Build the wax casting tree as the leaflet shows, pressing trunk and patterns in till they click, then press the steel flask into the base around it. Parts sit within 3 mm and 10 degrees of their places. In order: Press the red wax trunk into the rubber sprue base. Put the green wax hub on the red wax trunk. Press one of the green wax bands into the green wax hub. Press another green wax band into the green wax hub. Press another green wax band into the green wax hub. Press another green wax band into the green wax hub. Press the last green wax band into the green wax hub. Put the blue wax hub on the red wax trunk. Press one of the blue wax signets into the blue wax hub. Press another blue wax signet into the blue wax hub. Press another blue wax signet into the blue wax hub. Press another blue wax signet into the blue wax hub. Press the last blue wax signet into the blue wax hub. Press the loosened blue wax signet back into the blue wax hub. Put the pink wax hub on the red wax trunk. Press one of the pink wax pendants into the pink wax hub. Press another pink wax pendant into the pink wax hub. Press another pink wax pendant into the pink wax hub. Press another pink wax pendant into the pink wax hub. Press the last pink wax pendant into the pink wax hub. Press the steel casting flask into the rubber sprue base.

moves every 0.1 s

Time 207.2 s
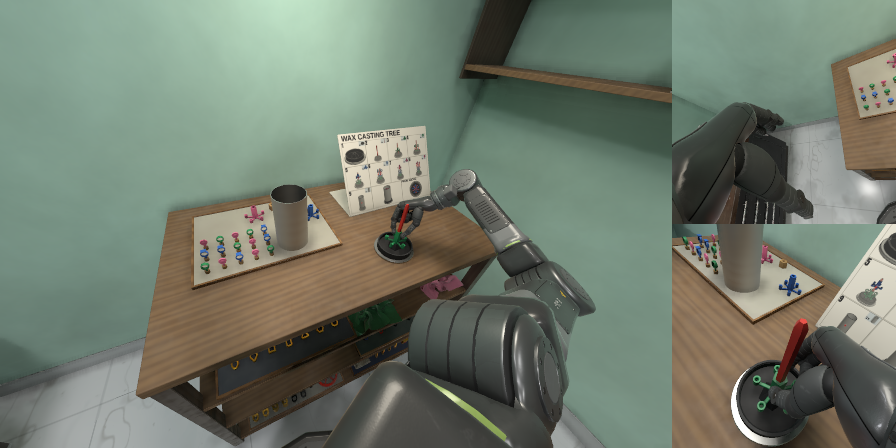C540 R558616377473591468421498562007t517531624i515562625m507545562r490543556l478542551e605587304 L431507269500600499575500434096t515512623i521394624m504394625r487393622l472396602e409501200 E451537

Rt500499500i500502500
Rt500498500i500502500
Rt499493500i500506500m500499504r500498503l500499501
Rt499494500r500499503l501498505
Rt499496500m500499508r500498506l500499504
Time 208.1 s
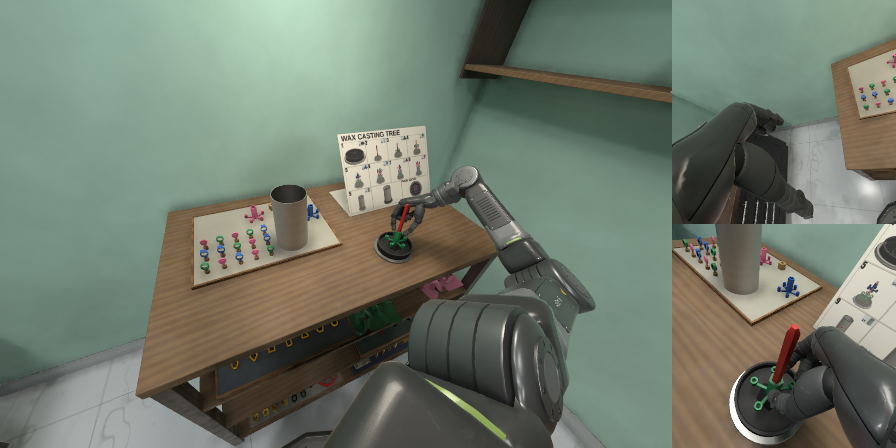C540 R559612378473591468421498562010t516529624i516564625m507543573r490540565l479539559e605586305 L431507269500600499575500434096t515512623i521394624m504394625r487393622l472396602e409501200 E451537

R507478512t500506499i500494499m499500500r500500501l501500500
R503480520t499499500i499501500m499500501l500500501
R496483531t500503499i500496499
R483481533t500498501i500502501m500500501
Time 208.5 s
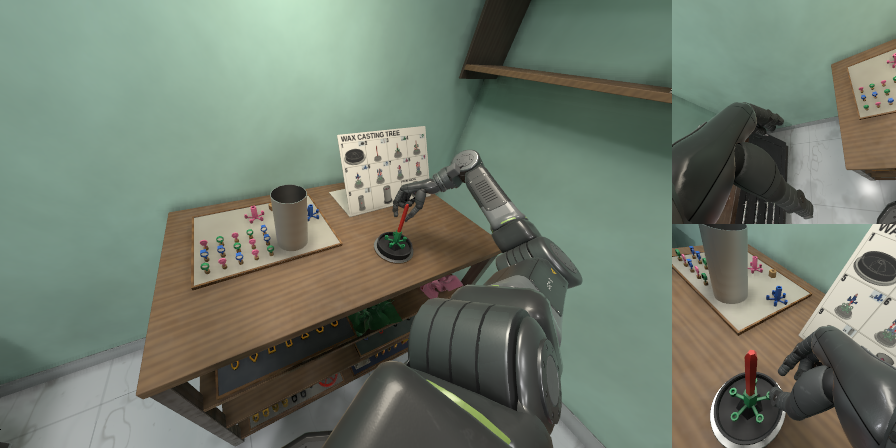C540 R559605388473591468421498562007t515531623i515562625m506543574r490540566l479539559e602580313 L431507269500600499575500434096t515512623i521394624m504394625r487393622l472396602e409501200 E451537

R471475527
R459469514
R452467503
R449468493
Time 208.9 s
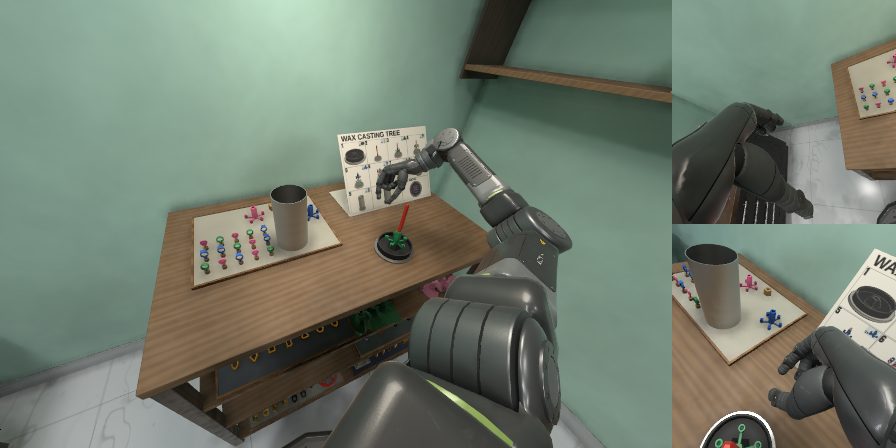C540 R545595394473591468421498562010t515529625i516564626m506543574r490540566l479539560e597569322 L431507269500600499575500434096t515512623i521394624m504394625r487393622l472396602e409501199 E451537

R448470487
R448472483503503498500
R448473480508507494500
R446475477513509491500
